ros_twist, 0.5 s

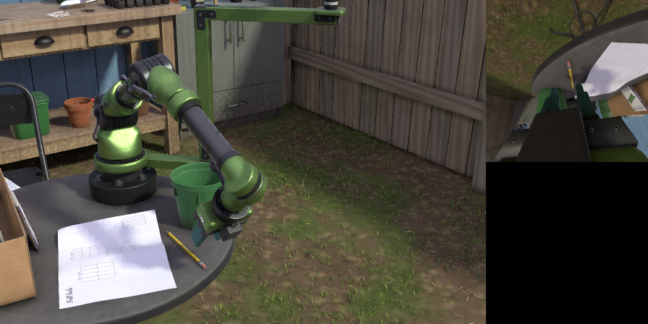R 289 300 70, -45 -46 -77, 71 -70 0, 36. Camera 1280 587 674, -90 -19 -40, -21 98 -1

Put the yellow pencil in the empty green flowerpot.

twist: {linear: {x: -0.006, y: -0.025, z: -0.029}, angular: {x: 0.00, y: 0.00, z: -0.01}}
gripper: {position: 0.030}
